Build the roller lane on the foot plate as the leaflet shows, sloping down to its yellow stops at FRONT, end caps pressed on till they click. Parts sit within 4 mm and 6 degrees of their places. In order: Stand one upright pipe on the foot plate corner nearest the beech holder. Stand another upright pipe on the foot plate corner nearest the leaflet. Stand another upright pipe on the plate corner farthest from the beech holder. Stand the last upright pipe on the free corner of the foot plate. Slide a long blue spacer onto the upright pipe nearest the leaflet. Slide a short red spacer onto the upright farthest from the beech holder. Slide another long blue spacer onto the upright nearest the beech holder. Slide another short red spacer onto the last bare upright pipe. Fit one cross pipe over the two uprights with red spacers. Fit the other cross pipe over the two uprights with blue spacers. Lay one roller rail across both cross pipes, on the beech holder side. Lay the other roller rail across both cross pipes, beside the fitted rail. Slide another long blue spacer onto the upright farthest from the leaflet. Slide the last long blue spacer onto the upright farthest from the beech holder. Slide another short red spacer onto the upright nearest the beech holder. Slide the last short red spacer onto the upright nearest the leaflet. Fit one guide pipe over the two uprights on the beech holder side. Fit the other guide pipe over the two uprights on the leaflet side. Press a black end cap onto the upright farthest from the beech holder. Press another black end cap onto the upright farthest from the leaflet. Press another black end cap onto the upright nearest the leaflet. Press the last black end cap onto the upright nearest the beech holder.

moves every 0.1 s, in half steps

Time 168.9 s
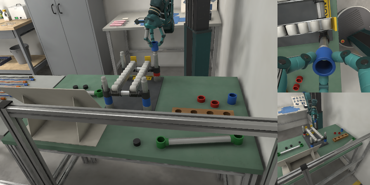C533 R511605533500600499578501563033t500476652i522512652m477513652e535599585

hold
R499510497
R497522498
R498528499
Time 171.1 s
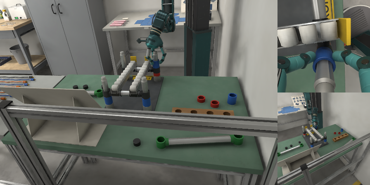C533 R510632532500600500578500563037t500474653i523513653m476514652e539602602

R500470500t500498500i502501500m498501500
R500442500t500493500i505503500m495503500
R498418499i505503500m495503500
R499406497m497502500
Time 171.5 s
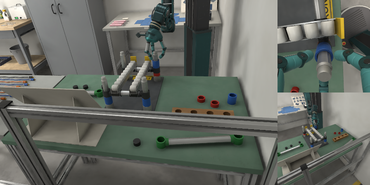C533 R510624532499600500578501563044t500470653i526515653m473516652e537601596

R499414487501498498500
R496436471501492498500t500498500i502501500m499501500
R493466437503482499500t500497500i502501500
R494492406502472501500t500498500
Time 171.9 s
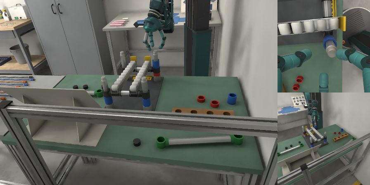C533 R510607525500600500574500568051t500466653i530517653m470517653e534597582

R508514386500470500500
R523528382498474499500
R545540390498482499500
R559550400497486501500
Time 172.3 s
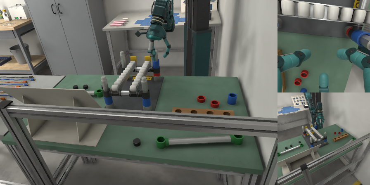C533 R514612502500600501560499580053t500465653i530518653m470517653e534592569

R554566408497482501500
R540580411497474501500
R522584416498468499500
R512578423497468498500
